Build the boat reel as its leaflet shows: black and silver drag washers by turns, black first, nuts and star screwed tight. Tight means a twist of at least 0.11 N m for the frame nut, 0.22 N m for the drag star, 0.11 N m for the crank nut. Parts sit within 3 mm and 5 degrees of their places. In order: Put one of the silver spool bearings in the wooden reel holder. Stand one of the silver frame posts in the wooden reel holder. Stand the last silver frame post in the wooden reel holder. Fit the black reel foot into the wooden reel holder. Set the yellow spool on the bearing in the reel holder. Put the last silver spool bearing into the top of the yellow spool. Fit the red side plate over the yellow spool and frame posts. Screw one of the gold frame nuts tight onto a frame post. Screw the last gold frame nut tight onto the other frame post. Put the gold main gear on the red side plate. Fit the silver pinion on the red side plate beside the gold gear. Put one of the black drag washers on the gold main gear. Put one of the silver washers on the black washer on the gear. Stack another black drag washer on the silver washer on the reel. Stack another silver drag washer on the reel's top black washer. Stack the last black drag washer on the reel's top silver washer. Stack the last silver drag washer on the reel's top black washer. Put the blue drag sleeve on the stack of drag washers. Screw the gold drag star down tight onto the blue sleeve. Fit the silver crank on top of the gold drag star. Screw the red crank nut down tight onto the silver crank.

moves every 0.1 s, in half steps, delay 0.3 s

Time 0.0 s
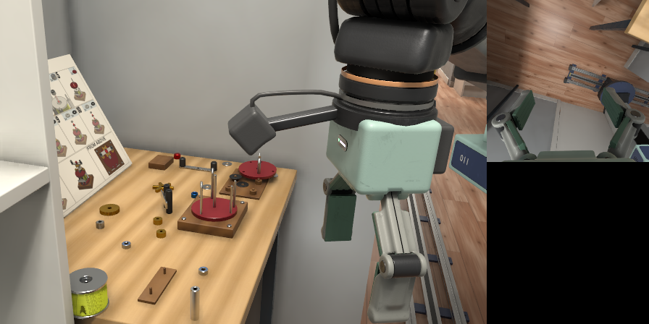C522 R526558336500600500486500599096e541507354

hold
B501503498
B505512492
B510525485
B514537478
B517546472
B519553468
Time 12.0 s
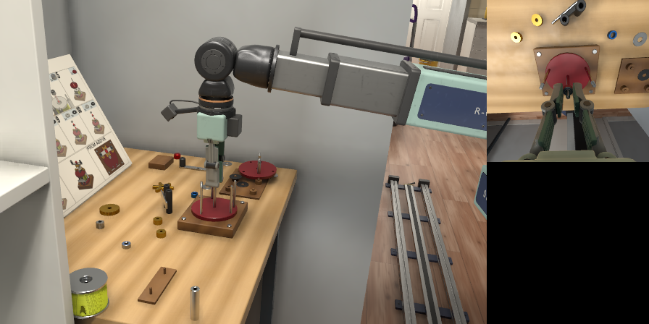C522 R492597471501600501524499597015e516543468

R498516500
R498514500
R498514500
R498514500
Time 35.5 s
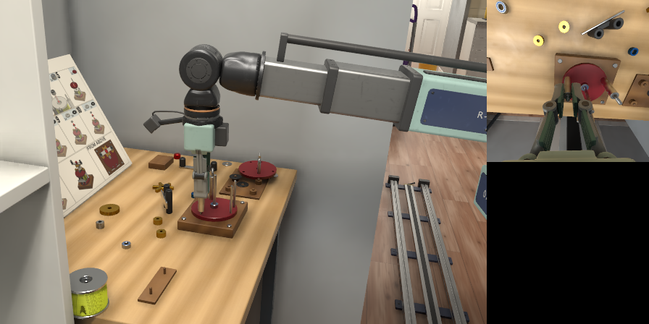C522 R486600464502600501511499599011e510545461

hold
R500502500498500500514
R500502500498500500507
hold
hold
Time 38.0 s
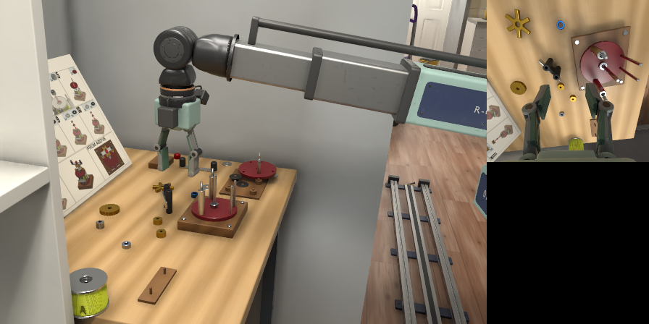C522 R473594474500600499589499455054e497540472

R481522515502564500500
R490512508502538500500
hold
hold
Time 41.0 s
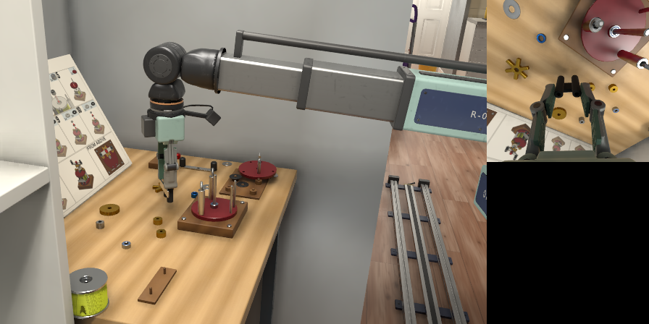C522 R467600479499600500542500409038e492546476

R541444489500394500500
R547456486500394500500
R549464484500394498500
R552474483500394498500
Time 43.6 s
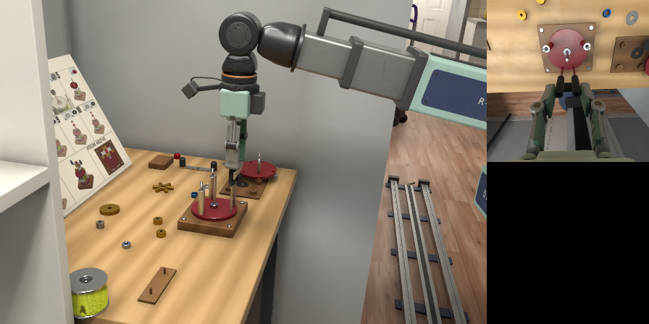C522 R502586469500600500524500597038e526533466

R500514500
R500514498
R500512498
R500512498
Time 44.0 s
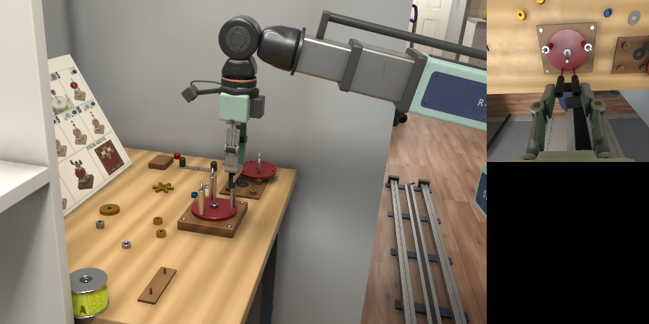C522 R502588469500600500524500597038e526535466

R500512498
R500514498
R500514498
R500514498
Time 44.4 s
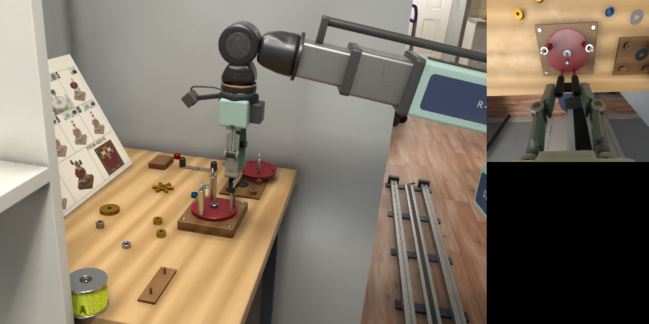C522 R502590469500600500524500597038e526537466

R500514498
R500514498
R500514498
R500514498
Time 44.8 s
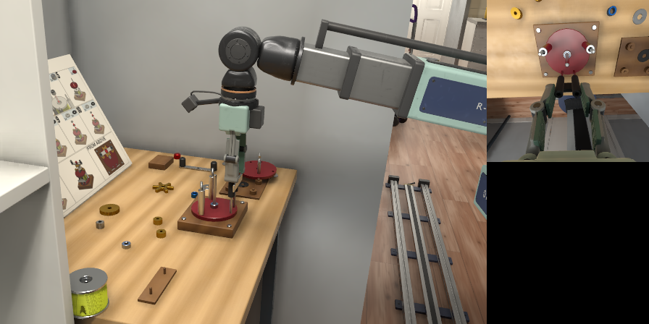C522 R502592469500600500524500597038e526539466

R500514498
R500514498
R500514498
R500514498
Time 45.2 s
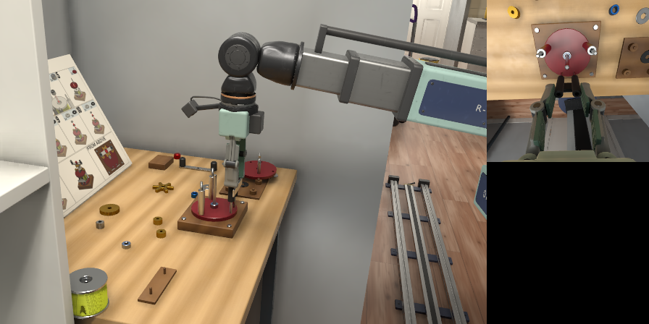C522 R502595469500600500524500597038e526541466

R501514496
R501514496
R500512498
R500512498
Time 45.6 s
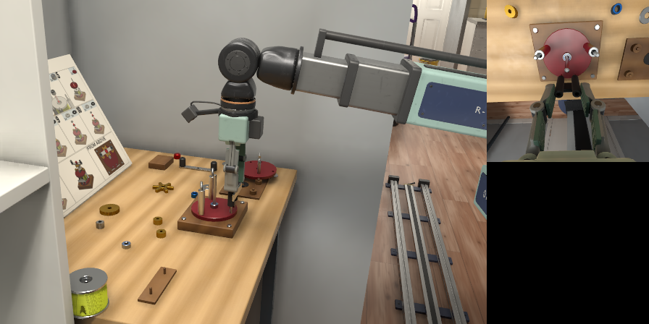C522 R502597469500600500524500597038e526543466

R500512498
R501514496
hold
R500506498
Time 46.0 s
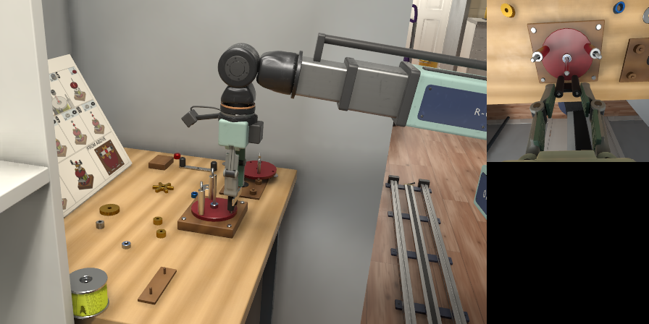C522 R502599469500600500524500597038e526545466

hold
hold
R500500500500500500500
hold
hold
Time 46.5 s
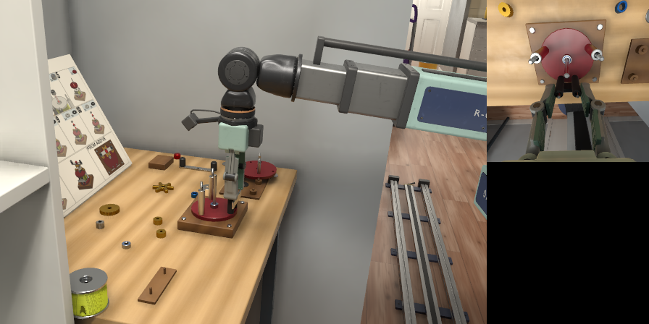C522 R502601469500600500524500597038e526546466

hold
R500500500500500500514
R500500500500500500506
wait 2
R500492498
R500472498
R492452486498498500532
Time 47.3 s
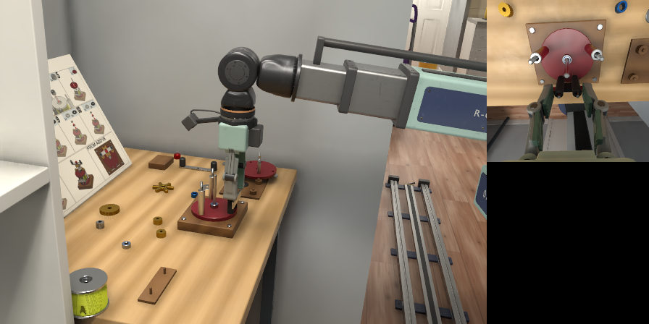C522 R502601469500600500524500597044e526546466

R474442461497492504500
R453450431496486510500
R435466406498480514500
R425484394497478516500
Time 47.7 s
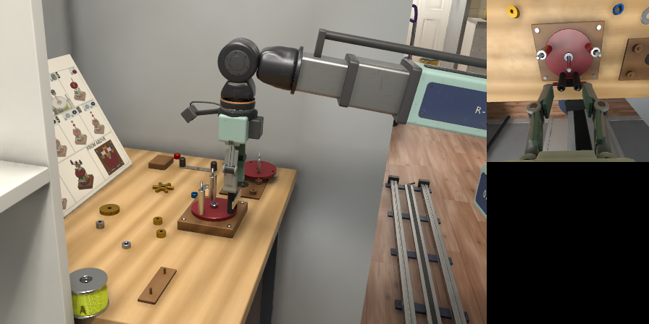C522 R501595468500600500524500597050e526543465

R422498387497476516500
R422508387497474518500
R422514389497474518500
R421518393499474518500
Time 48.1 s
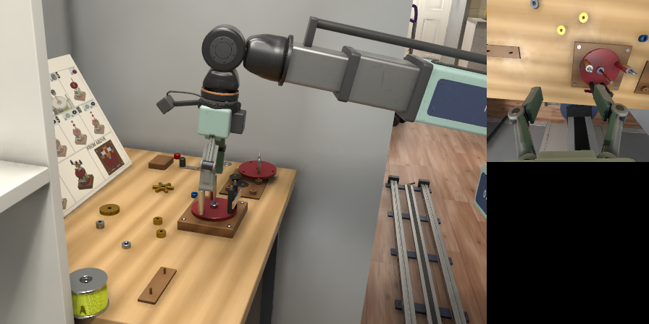C522 R489590451492600498512503599076e519537454

R417520392499474520500
R415522392499474520500
R417526392501476518500
R420530397501478518500
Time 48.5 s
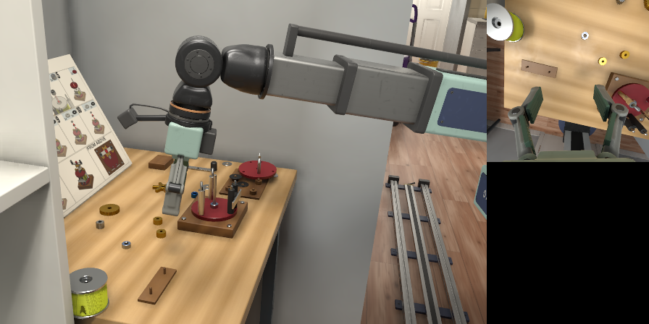C522 R475592432483598495495504600076e511539439

R426534402501480516500
R436536414502482514500
R452534435500486510500
R471528458501492508500
